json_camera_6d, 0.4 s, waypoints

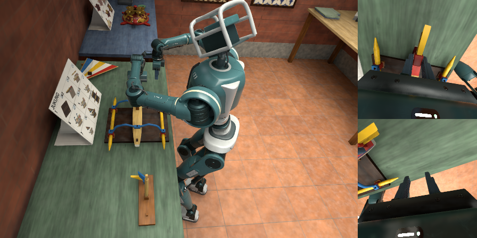R -141 -280 1575, -9 70 71, 4 -71 71, 40. L -252 -183 1505, -10 68 73, 99 0 14, 21. Base. Camera 1062, 9 -71 -70
{"right": {"position": [-0.141, -0.280, 1.575], "rotation": [-0.995, -0.089, -0.037, 0.037, -0.706, 0.707], "gripper": 0.040}, "left": {"position": [-0.252, -0.183, 1.505], "rotation": [-0.098, -0.735, 0.670, 0.990, -0.002, 0.143], "gripper": 0.021}, "base": [0.000, 0.000, 0.000]}

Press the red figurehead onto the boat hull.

{"right": {"position": [-0.141, -0.280, 1.575], "rotation": [-0.995, -0.089, -0.036, 0.037, -0.706, 0.707], "gripper": 0.040}, "left": {"position": [-0.252, -0.183, 1.504], "rotation": [-0.100, -0.725, 0.681, 0.990, -0.003, 0.143], "gripper": 0.000}, "base": [0.000, 0.000, 0.000]}
